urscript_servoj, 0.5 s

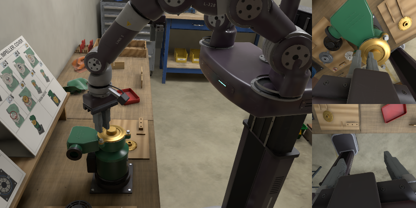R joints 43 3 21 127 0 29 -43, 256 -374 391, 0 0 -100, 0 -100 0, 94. L joints -21 52 21 68 0 39 -36, 513 17 240, 0 0 -100, -83 -55 0, 17. Torso joints 909. Base. Camera 531 716 732, -23 -83 -50, -97 23 6
servoj([0.7562, 0.0550, 0.3624, 2.2103, -0.0010, 0.5149, -0.7549]) # right
rq_move(0) # right
servoj([-0.3607, 0.9121, 0.3629, 1.1953, 0.0044, 0.6723, -0.6295]) # left
rq_move(210) # left
set_torso([0.909])
set_base([0.000, 0.000, 0.0000])

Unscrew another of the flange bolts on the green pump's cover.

servoj([-0.3050, 0.9190, 0.3756, 1.1936, -0.0010, 0.6595, -1.8484]) # left
